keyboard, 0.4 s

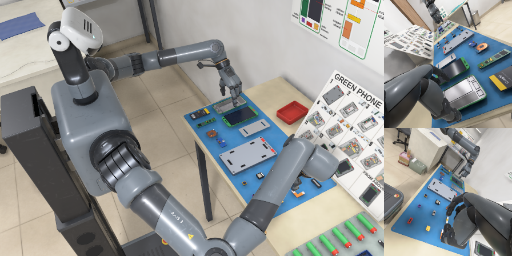R 203 870 648, 0 100 1, -27 -1 96, 9, tips 17 28 107, 25 64 109, 6 44 75, -13 40 67. L 65 940 1163, 1 100 -2, -56 2 83, 52, tips 17 0 124, 28 -93 125, 6 -44 75, -13 -41 67. Base. Camera 981, -7 69 72, 99 11 0

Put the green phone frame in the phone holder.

L> f19 s2
